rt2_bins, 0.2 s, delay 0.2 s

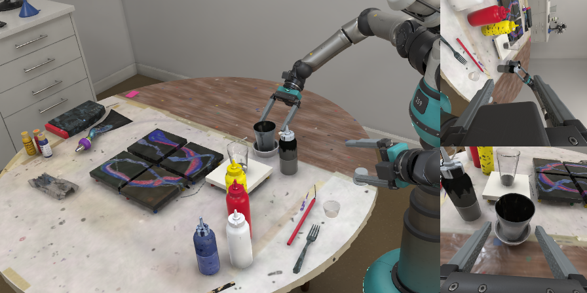R 407 -365 838, 59 59 -55, 71 -71 0, 80. L 301 191 1054, 43 -81 -41, 19 -36 91, 72. Camera 597 1051 1702, 0 -84 -55, -99 8 -11

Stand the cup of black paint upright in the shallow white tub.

0 120 120 140 128 128 128 1 128 128 128 128 128 128 25
